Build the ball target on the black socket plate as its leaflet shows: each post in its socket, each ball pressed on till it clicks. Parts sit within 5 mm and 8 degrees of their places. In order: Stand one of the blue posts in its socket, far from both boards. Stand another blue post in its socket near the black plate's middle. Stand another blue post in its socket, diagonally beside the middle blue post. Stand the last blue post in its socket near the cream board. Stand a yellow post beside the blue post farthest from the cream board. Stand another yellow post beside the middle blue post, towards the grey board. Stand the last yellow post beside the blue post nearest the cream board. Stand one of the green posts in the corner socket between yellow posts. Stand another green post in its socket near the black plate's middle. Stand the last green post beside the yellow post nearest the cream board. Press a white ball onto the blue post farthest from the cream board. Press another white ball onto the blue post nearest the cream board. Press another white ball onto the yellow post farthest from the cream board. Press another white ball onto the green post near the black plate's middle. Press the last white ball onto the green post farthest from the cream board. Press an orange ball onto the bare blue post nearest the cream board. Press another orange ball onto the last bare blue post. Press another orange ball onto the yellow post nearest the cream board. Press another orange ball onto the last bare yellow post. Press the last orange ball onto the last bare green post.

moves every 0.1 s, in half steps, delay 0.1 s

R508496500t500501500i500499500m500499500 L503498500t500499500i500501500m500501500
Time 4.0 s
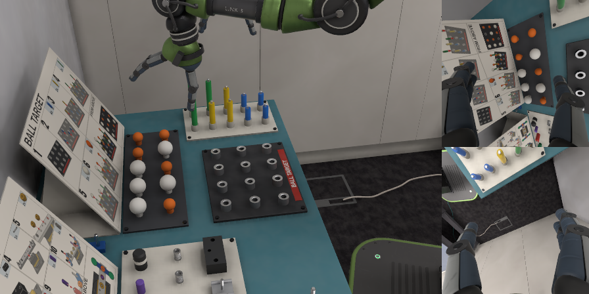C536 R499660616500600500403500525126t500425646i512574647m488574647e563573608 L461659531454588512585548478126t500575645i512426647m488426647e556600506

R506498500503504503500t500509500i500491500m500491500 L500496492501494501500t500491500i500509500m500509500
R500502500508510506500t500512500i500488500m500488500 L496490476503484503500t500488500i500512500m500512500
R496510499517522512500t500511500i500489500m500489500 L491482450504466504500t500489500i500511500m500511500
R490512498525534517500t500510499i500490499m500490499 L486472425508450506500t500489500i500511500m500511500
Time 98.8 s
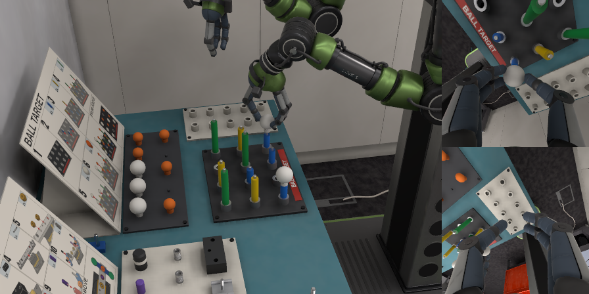C536 R491659585500600500534500594026t500478646i512521647m488521647e565655617 L522685536500600500411500546028t500522644i512477646m488476646e617658512

L503524500
L503530500
L503528500
L506526500500500500500
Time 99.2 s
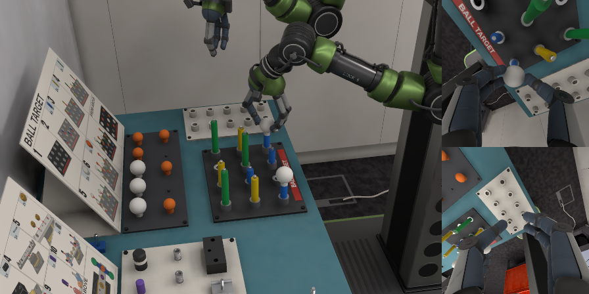C536 R491659585500600500534500594026t500478646i512521647m488521647e565655617 L522688536500600500411500546028t500522644i512477646m488476646e618658512

hold
hold
hold
L506516500t500491497i500508498m500508498
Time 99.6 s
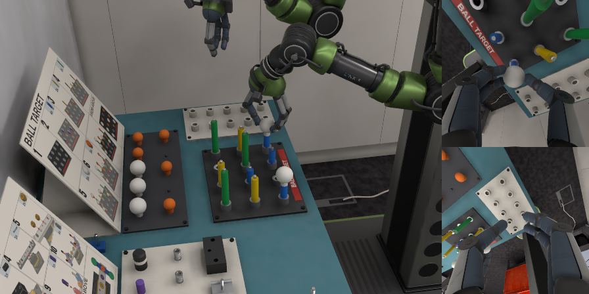C536 R492659585500600500534500594026t500478646i512521647m488521647e565655617 L522688536499600500411499546028t500522644i512477646m488476645e618658512

L506510500t500501500i500501500m500501500
L503504500t500501500i500499500m500499500
L503496500t500502500i500497500m500497500
L503488500t500502500i500496500m500496500
L504484501t500507500i500493500m500494500
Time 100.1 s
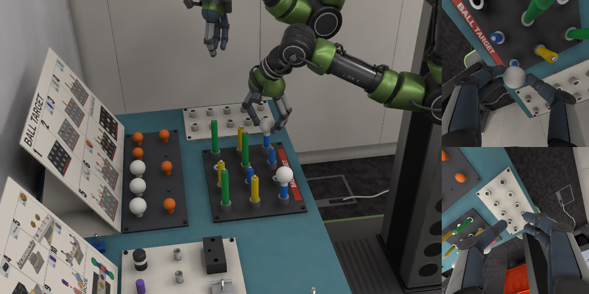C536 R491659585500600500534500594026t500478646i512521647m488521647e565655617 L522688536500600500411500546033t500525644i512475646m488474646e618658512

L504472501t500507501m500494501
L501456499t500506501i500495501m500496501
L487432490
L471418478
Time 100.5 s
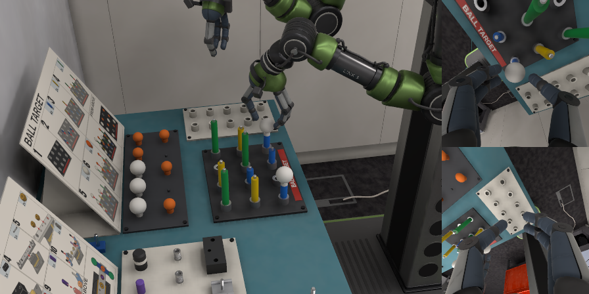C536 R491659585500600500534500594026t500478646i512521647m488521647e565655618 L522684536500600500411500546046t500532645i512469646m488468646e617658512

L446432458
L425460442
L408490430
L402508425
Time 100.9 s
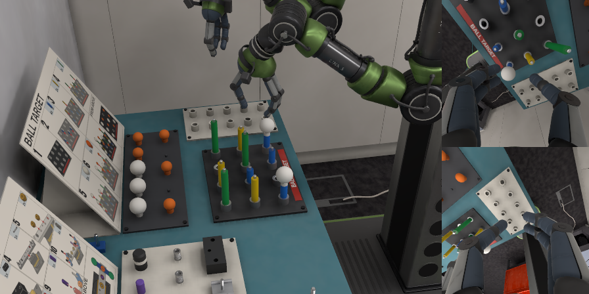C536 R491659585500600500534500594026t500478646i512521647m488521647e565655617 L513672529500600500411500546048t500533645i512467647m488468647e604659514

L402518425
L402520425
L404520426
L402520425
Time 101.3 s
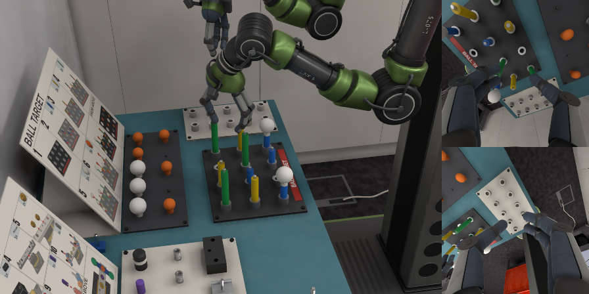C536 R491659585500600500534500594026t500478646i512521647m488521647e565655618 L495675516501600500411501546048t500533645i512467647m488468647e588658513

L404522426
L401522426
L402522427
L401520426
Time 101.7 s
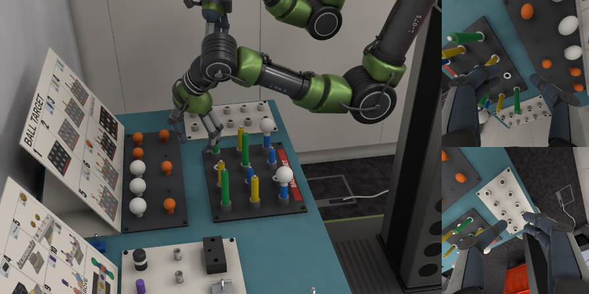C536 R491659585500600500534500594026t500478646i512521647m488521647e565655617 L478679503501600500411501546048t500533645i512467647m488468647e573653509

L402520427
L404522426
L407530429
L415542435
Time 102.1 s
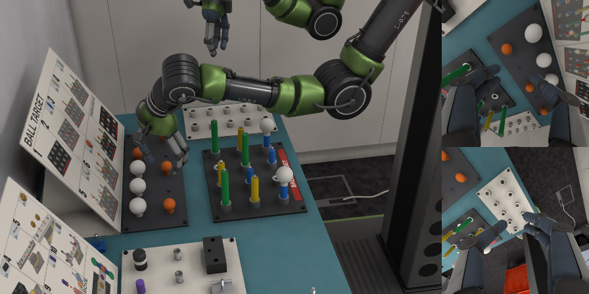C536 R491659585500600500534500594026t500478646i512521647m488521647e565655618 L459683489501600500411501546048t500533645i512467647m488468647e557645502

L440562455
L467576477
L487574493
L499556499
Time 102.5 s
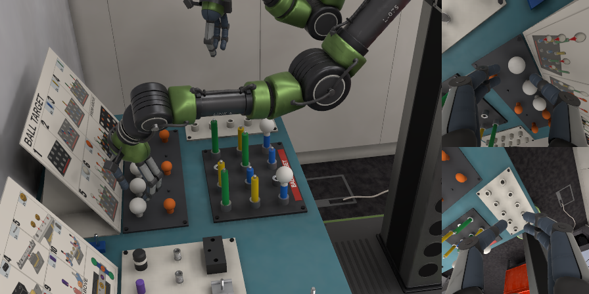C536 R491659585500600500534500594026t500478646i512521647m488521647e565655618 L447693480501600500411501546048t500533645i512467647m488468647e545636496

L503532503
hold
hold
hold
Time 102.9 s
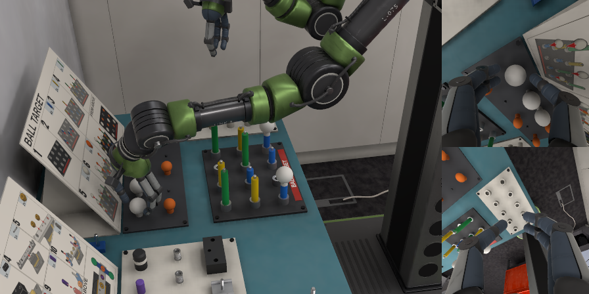C536 R491659585500600500534500594026t500478646i512521647m488521647e565655618 L447701479500600500411500546048t500533645i512467647m488468647e545635496

hold
L503498500
Lt500496500i500504500m500504500
L501498501t500489500i500512500m500511500
L500500503t500495499i500504499m500504499
Lt500499500i500502500m500502500
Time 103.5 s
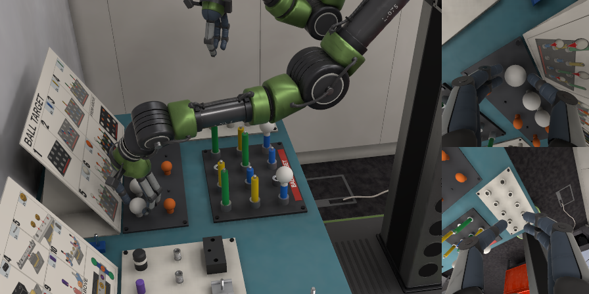C536 R491659585500600500534500594026t500478646i512521647m488521647e565655618 L446701479500600500411500546036t500527645i512474647m488474647e545635496

L501502501t500499500i500501500m500501500
Lt500491499i500508499m500508499
Lt500483495i500514496m500514496
L503496500t500481493i500516495m500516495
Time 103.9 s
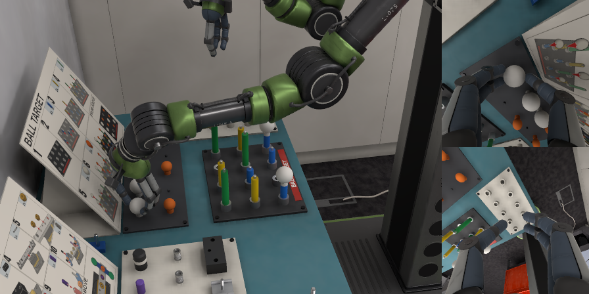C536 R491659585500600500534500594026t500478646i512521647m488521647e565655618 L446702480500600500411500546031t500524645i512476646m488476646e545635496

L503490500
L504472501t500482493i500516495m500516495
L507452502
L523426503
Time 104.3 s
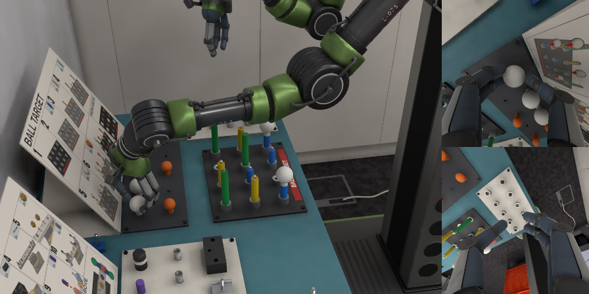C536 R491659585500600500534500594026t500478646i512521647m488521647e565655618 L446699480500600500411500546029t500523644i512477646m488476646e545635496

L542410504
L573412507
L597424509
L616440511
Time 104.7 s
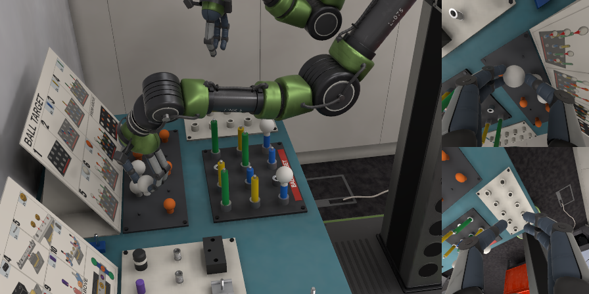C536 R491659585500600500534500594026t500478646i512521647m488521647e565655618 L455685480499600500411499546029t500523644i512477646m488476646e551641498

L623448509
L626452510
L626452510
L626452512
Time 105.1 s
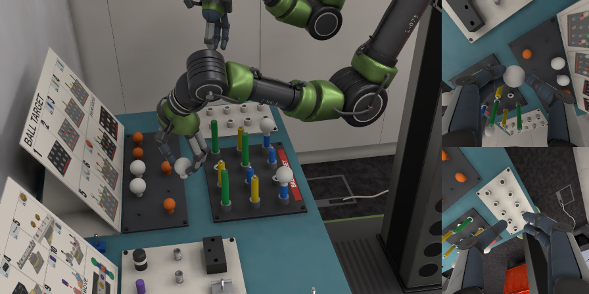C536 R491659585500600500534500594026t500478646i512521647m488521647e565655618 L476675482499600500411499546029t500523644i512477646m488476646e566650501

L626454512
L627460511
L624474511
L607512508
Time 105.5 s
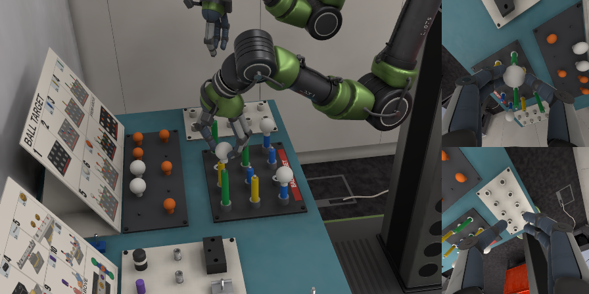C536 R491659585500600500534500594026t500478646i512521647m488521647e565655618 L498667483499600500411499546029t500523644i512477646m488476646e581656504

L582548507
L549564505
L523556503
L507534502
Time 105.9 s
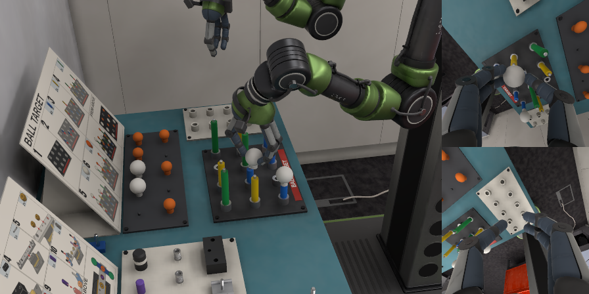C536 R491659585500600500534500594026t500478646i512521647m488521647e565655618 L511675485500600500411500546029t500523644i512477646m488476646e595659510

hold
hold
hold
L503500500
L503504500
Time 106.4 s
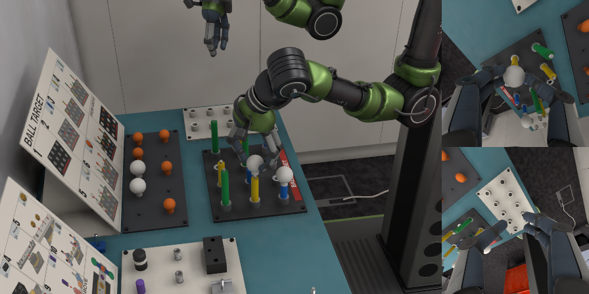C536 R491659585500600500534500594026t500478646i512521647m488521647e565655617 L512678485500600500411500546029t500523644i512477646m488476646e598659511

L503514500
L501524501
L501530501
L501528501
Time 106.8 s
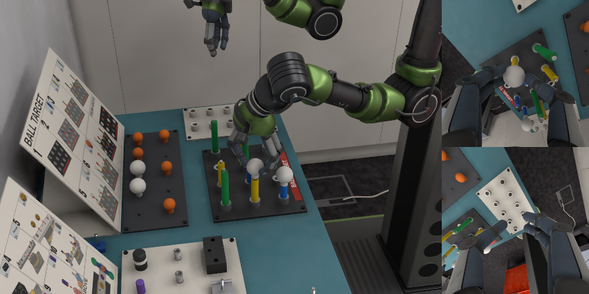C536 R491659585500600500534500594026t500478646i512521647m488521647e565655617 L512681484500600500411500546029t500523644i512477646m488476646e599659511

L503524500
L503522500
hold
hold
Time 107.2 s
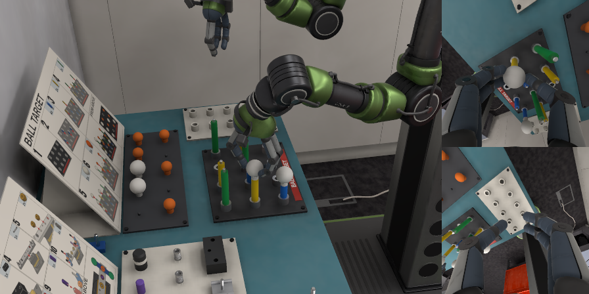C536 R492659585500600500534500594026t500478646i512521647m488521647e565655617 L512682484499600499411500546028t500523644i512477645m488477645e599659511

hold
L504514501t500486496i500511497m500512497
L504508501t500495499i500504499m500504499
L503502500t500501500i500499500m500499500
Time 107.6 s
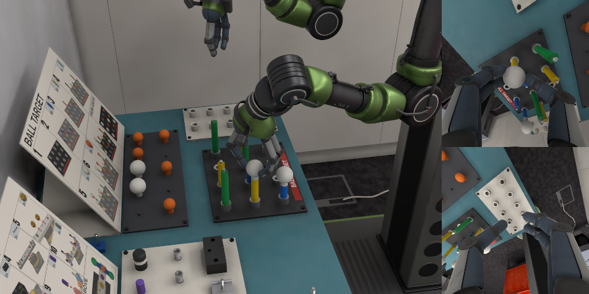C536 R492659585500600500534500594026t500478646i512521647m488521647e565655617 L512682484500600499411500546029t500523643i512477646m488476645e599659511

L503496500t500502500i500498500m500498500
L504492501t500503500i500497500m500497500
L504488501t500504500i500497500m500497500
L504472501t500507501i500494501m500495501
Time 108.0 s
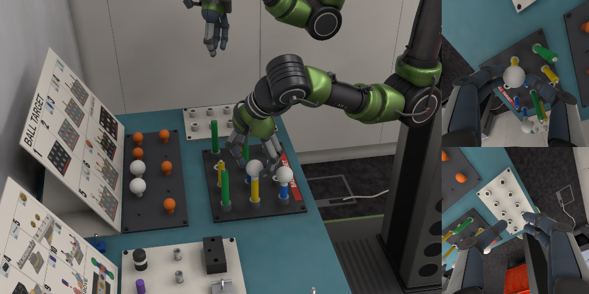C536 R491659585500600500534500594026t500478646i512521647m488521647e565655617 L512681484500600500411500546035t500526644i512474646m488473646e599659511

L497458503m500495501
L474448514i500496501
L446450524t500502501i500498500
L419474537
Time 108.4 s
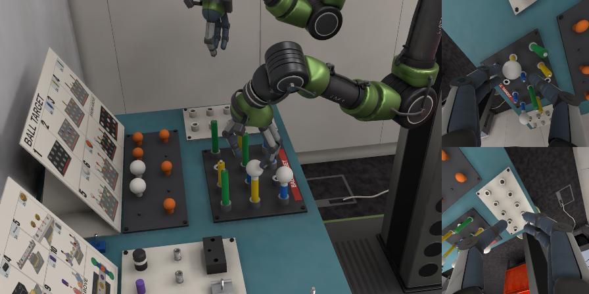C536 R492659585500600500534500594026t500478646i512521647m488521647e565655617 L509674486500600500411500546046t500532645i512469647m488469647e596659510

L400504543t500501501i500499500m500499500
L392524549
L390530550
L390530550
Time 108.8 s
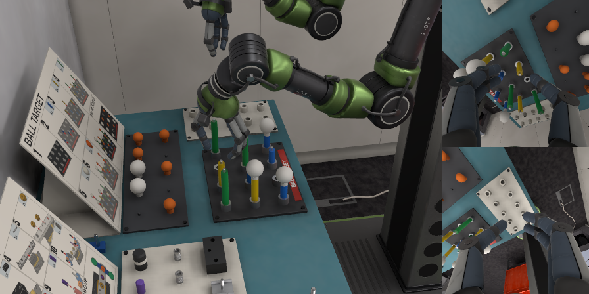C536 R491659585500600500534500594026t500478646i512521647m488521647e565655617 L491675493501600500411501546048t500533646i512468647m488468647e583656507

L390532550
L389532549
L389532549
L389530549
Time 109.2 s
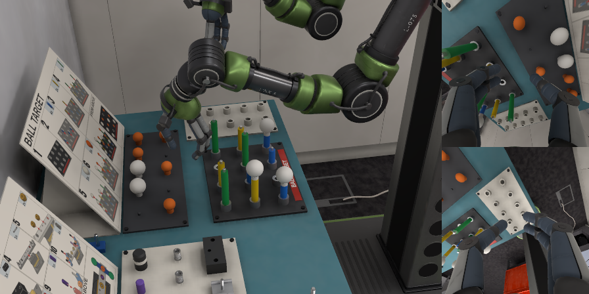C536 R491659585500600500534500594026t500478646i512521647m488521647e565655617 L471681502501600500411501546048t500533646i512468647m488468647e569652508

L389530549
L390532547
L397538546
L423556535
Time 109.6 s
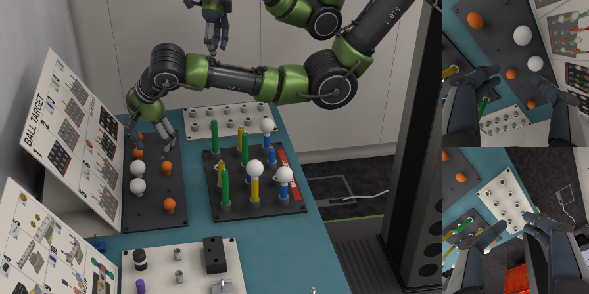C536 R491659585500600500534500594026t500478646i512521647m488521647e565655618 L451687511501600500411501546048t500533646i512468647m488468647e554644509

L451570522
L480570508
L496554501
L501532499
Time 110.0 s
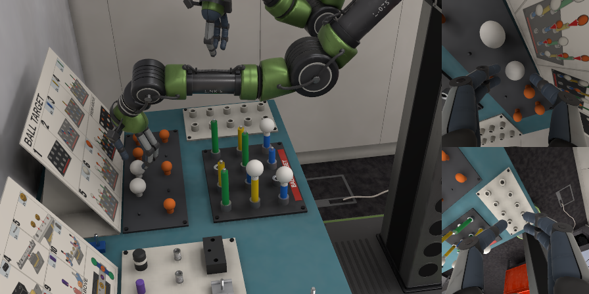C536 R491659585500600500534500594026t500478646i512521647m488521647e565655618 L442698515501600500411501546048t500533646i512468647m488468647e544637511

hold
hold
L503500500
hold
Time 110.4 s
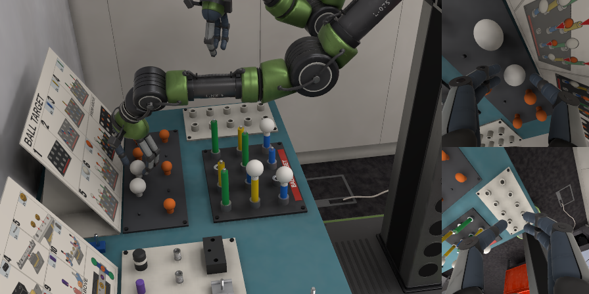C536 R491659585500600500534500594026t500478646i512521647m488521647e565655618 L442701514500600500411500546048t500533646i512468647m488468647e544637511

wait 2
Lt500491500i500508500m500508500
L503500500t500497500i500502500m500502500
L503502500t500491498i500507499m500507499
Lt500494500i500505500m500505500
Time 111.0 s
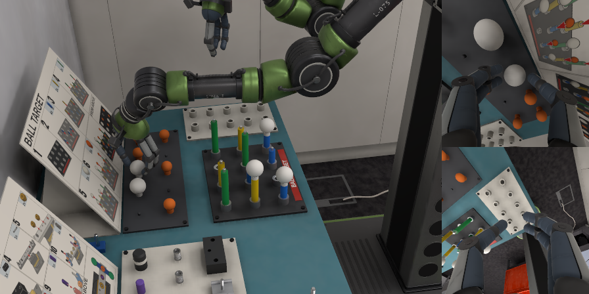C536 R491659585500600500534500594026t500478646i512521647m488521647e565655618 L442701514500600500411500546039t500528646i512472647m488472647e544637511

L501502499t500495500
Lt500501500i500504500m500504500
L503498500t500496498i500503499
L503490500t500487496i500508498m500508498
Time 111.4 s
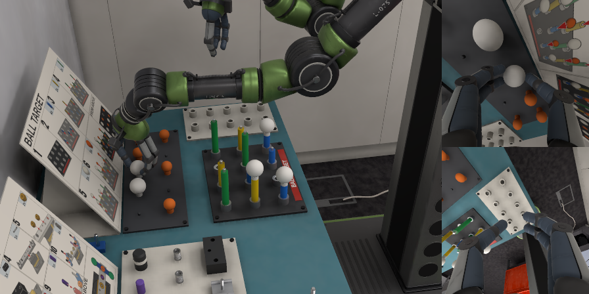C536 R491659585500600500534500594026t500478646i512521647m488521647e565655618 L442702514500600500411500546032t500525646i512475647m488475647e544637511

L503472500t500479493i500513496m500513496
L508450500i500515495m500514495
L532430502t500481493i500516495m500516495
L561420505
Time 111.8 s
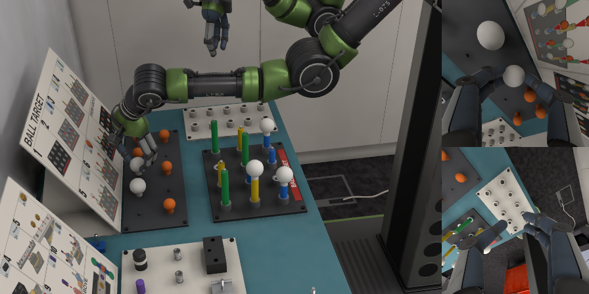C536 R491659585500600500534500594026t500478646i512521647m488521647e565655618 L442698514500600500411500546029t500522645i512476646m488476646e545637511

L592426506
L616438505
L627450505
L631454507
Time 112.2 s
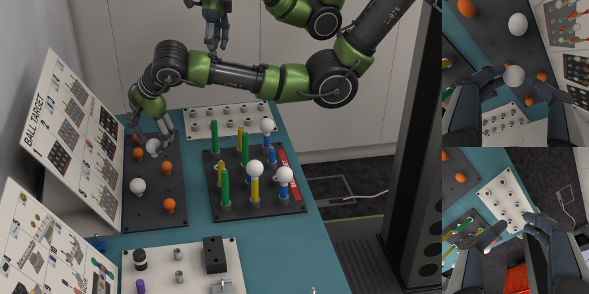C536 R491659585500600500534500594026t500478646i512521647m488521647e565655618 L456685515499600500411499546029t500522645i512476646m488476646e557646512

L631456507
L631456507
L631456507
L630456505
